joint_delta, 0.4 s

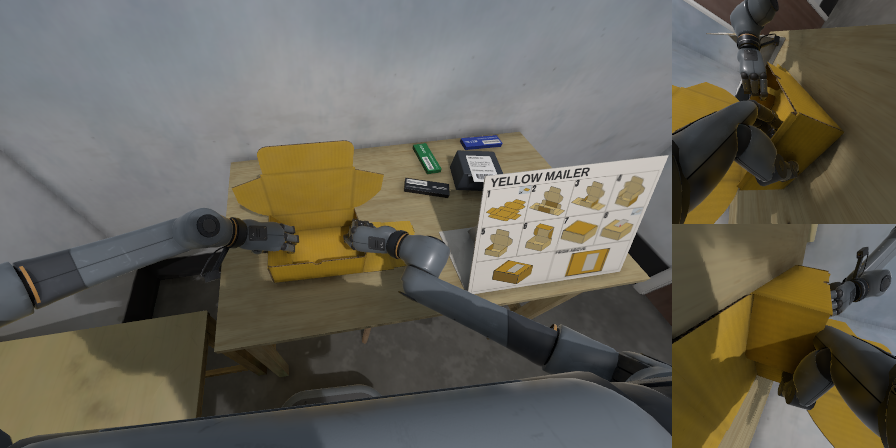R joints 3 46 -46 107 11 -7 -47, 540 -113 52, 88 5 -48, -5 100 2, 0, tips 16 42 107, 25 56 108, 6 45 63, -14 43 57. L joints 40 63 -71 95 -71 25 95, 498 106 48, 35 -6 -94, -1 100 -6, 38, tips 17 -22 123, 26 -76 124, 6 -76 124, -15 -74 121. Torso joints 698. Base. Head -6 54. Camera 120 -7 663, 58 -6 -81, -10 -99 0

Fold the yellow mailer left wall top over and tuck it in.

R485484507486481517481500t506519487i499483488m500500501r500500500 L530534452559192361733476t500486498i499513499m500509500r500507500 B500500500
